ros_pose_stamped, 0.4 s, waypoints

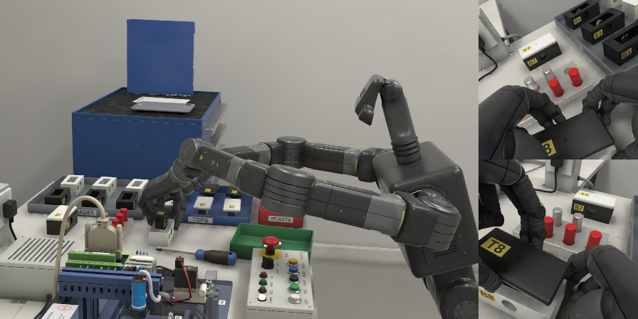R 740 -57 24, 1 53 -85, 99 10 7, 44, tips 15 18 124, 21 78 126, 4 76 125, -12 70 122, -28 85 110. L 740 -4 76, -2 -27 -96, -100 7 0, 42, tips 15 -18 124, 24 -77 125, 6 -73 125, -10 -40 59, -21 -40 53. Camera 464 1445 614, 5 -97 -25, -100 -7 4
right_pose: {position: {x: 0.7404, y: -0.0573, z: 0.0245}, orientation: {x: -0.637, y: -0.720, z: -0.209, w: 0.179}}
right_gripper: {position: 0.0437}
right_thumb: {thumb_x: 0.0154, thumb_y: 0.0185, thumb_z: 0.1243}
right_index: {index_x: 0.0209, index_y: 0.0779, index_z: 0.1256}
right_middle: {middle_x: 0.0044, middle_y: 0.0763, middle_z: 0.1246}
right_ring: {ring_x: -0.0123, ring_y: 0.0698, ring_z: 0.1216}
right_little: {little_x: -0.0277, little_y: 0.0845, little_z: 0.1097}
left_pose: {position: {x: 0.7396, y: -0.0037, z: 0.0764}, orientation: {x: 0.674, y: -0.726, z: 0.096, w: 0.100}}
left_gripper: {position: 0.0421}
left_thumb: {thumb_x: 0.0147, thumb_y: -0.0180, thumb_z: 0.1240}
left_index: {index_x: 0.0237, index_y: -0.0772, index_z: 0.1250}
left_middle: {middle_x: 0.0064, middle_y: -0.0730, middle_z: 0.1247}
left_ring: {ring_x: -0.0096, ring_y: -0.0400, ring_z: 0.0587}
left_little: {little_x: -0.0211, little_y: -0.0399, little_z: 0.0529}

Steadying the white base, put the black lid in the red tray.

right_pose: {position: {x: 0.7401, y: -0.0576, z: 0.0243}, orientation: {x: -0.637, y: -0.720, z: -0.209, w: 0.179}}
right_gripper: {position: 0.0286}
right_thumb: {thumb_x: 0.0182, thumb_y: 0.0564, thumb_z: 0.1113}
right_index: {index_x: 0.0202, index_y: 0.0527, index_z: 0.1195}
right_middle: {middle_x: 0.0045, middle_y: 0.0596, middle_z: 0.1188}
right_ring: {ring_x: -0.0123, ring_y: 0.0700, ring_z: 0.1217}
left_pose: {position: {x: 0.7394, y: -0.0036, z: 0.0950}, orientation: {x: 0.674, y: -0.726, z: 0.094, w: 0.097}}
left_gripper: {position: 0.0257}
left_thumb: {thumb_x: 0.0162, thumb_y: -0.0373, thumb_z: 0.1200}
left_index: {index_x: 0.0228, index_y: -0.0655, index_z: 0.1230}
left_middle: {middle_x: 0.0063, middle_y: -0.0681, middle_z: 0.1231}
left_ring: {ring_x: -0.0096, ring_y: -0.0410, ring_z: 0.0567}
left_little: {little_x: -0.0211, little_y: -0.0409, little_z: 0.0519}
